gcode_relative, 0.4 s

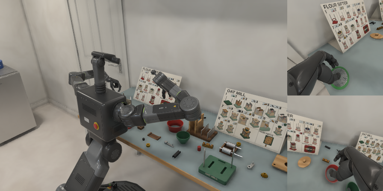R 417 -162 262, 9 33 -94, 97 -26 0, 18, tips 15 24 124, 15 70 126, 6 43 74, -10 40 66, -21 39 59. L 486 483 80, -16 -44 -88, -94 35 0, 22, tips 15 -28 124, 23 -65 125, 6 -65 125, -10 -40 66, -21 -40 59. Base. Camera -654 -1059 991, 61 64 -46, 70 -71 -6

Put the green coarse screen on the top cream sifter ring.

T1 G91 G1 X0.0 Y0.0 Z0.0 A0.0 B0.0 C0.0 S17.9
T2 G91 G1 X0.2 Y0.4 Z-1.9 A0.0 B0.0 C0.5 S21.8
